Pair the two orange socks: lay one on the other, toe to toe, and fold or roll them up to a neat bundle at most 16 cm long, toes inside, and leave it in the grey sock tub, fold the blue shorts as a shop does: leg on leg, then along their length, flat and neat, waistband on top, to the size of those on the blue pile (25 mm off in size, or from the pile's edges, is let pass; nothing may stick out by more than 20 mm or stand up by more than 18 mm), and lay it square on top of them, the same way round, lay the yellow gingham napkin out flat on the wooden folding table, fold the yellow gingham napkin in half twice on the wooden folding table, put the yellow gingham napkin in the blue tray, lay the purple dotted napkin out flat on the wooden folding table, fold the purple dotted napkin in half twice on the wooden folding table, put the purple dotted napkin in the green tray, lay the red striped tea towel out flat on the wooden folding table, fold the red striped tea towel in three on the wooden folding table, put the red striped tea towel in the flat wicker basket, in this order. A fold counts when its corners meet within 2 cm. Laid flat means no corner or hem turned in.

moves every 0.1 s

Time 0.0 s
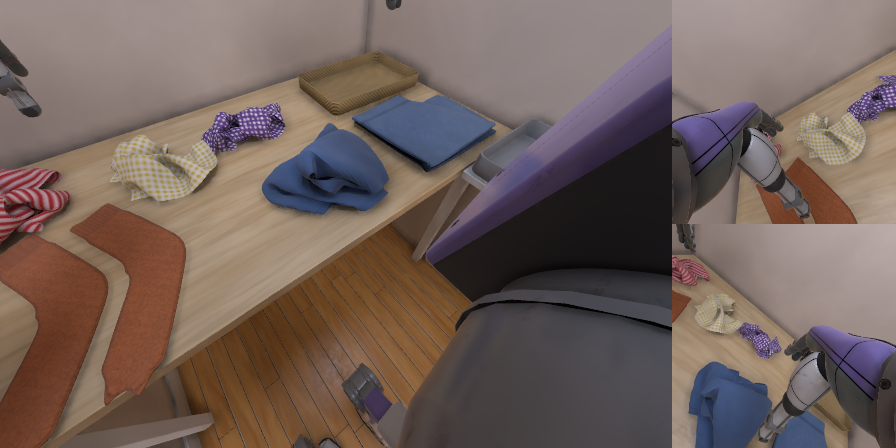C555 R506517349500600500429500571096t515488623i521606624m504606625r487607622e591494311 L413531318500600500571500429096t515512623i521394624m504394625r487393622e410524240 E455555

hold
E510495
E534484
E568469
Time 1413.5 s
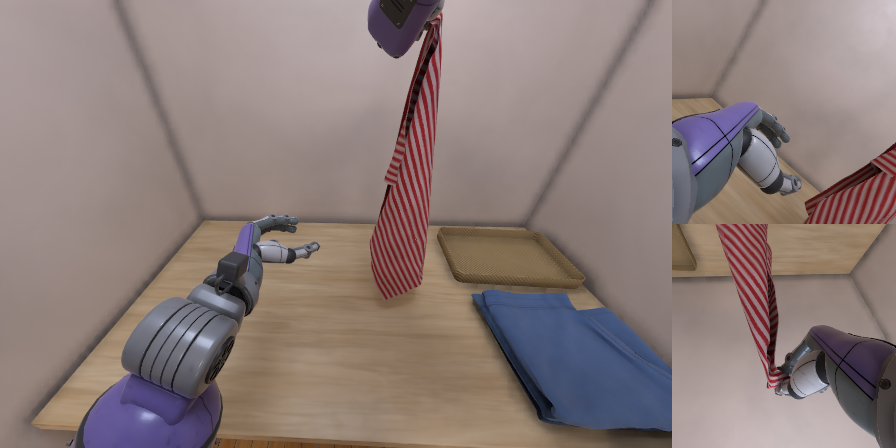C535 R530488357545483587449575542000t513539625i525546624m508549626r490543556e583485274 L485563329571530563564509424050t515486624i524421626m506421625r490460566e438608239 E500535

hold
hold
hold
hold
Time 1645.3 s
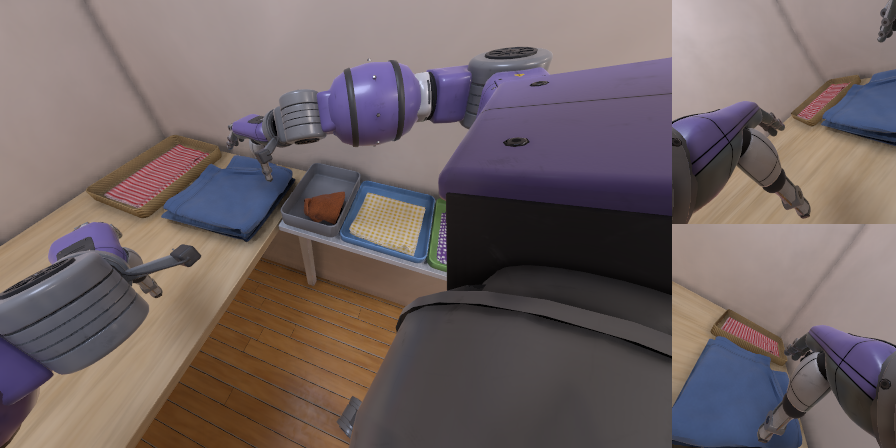C550 R441581361468593520422463550096t515488623i521605624m504607626r487607622e551534344 L416582291470593523574538445096t515512623i524394624m506394625r490460566e406544203 E441550

E423494
hold
hold
hold
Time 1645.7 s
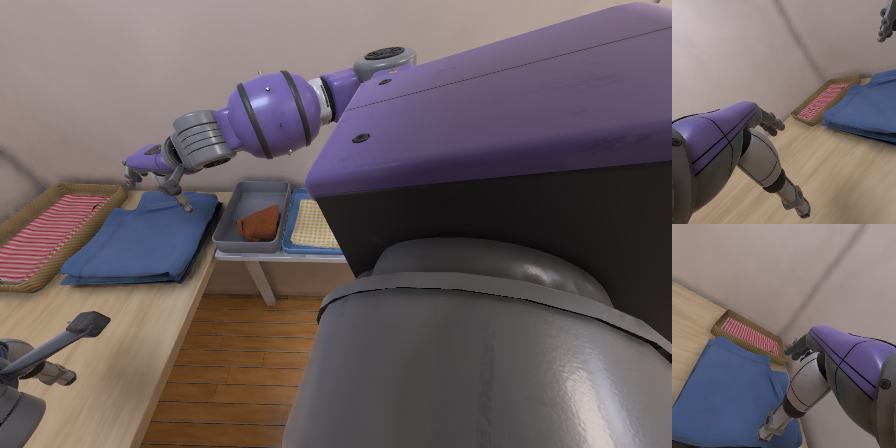C548 R409582341464593511411463528096t515488623i521605624m504607626r487607622e519535353 L403582267465593514586538466096t515512623i524394624m506394625r490460566e416544179 E426549

hold
hold
hold
hold
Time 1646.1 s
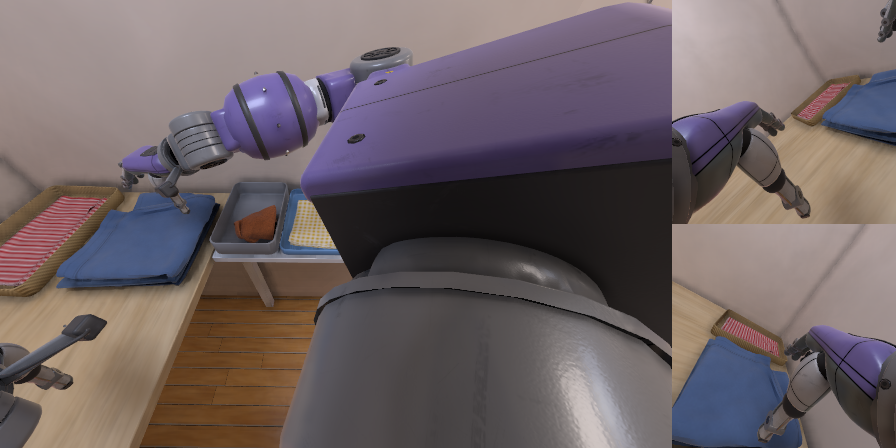C548 R409582340464593511411463527096t515488623i521605624m504607626r487607622e519535353 L402582266465593514586538466096t515512623i524394624m506394625r490460566e417544179 E425549

hold
hold
hold
hold
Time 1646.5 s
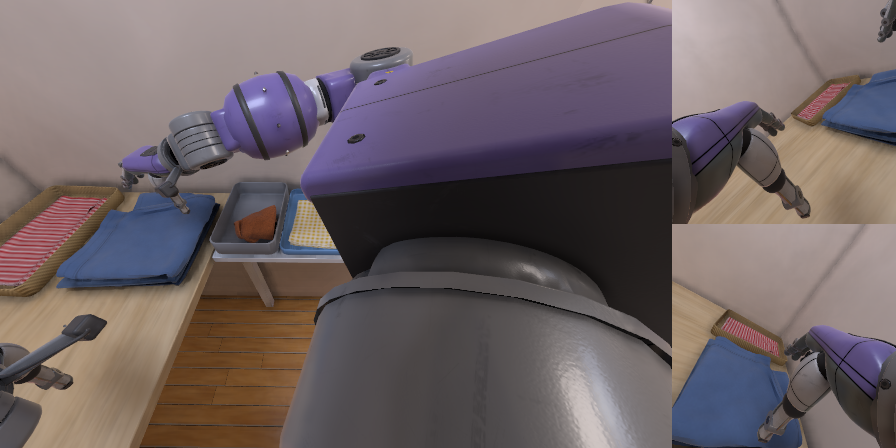C548 R409582340464593511411463527096t515488623i521605624m504607626r487607622e519535353 L402582266465593514586538466096t515512623i524394624m506394625r490460566e417544179 E425549

done
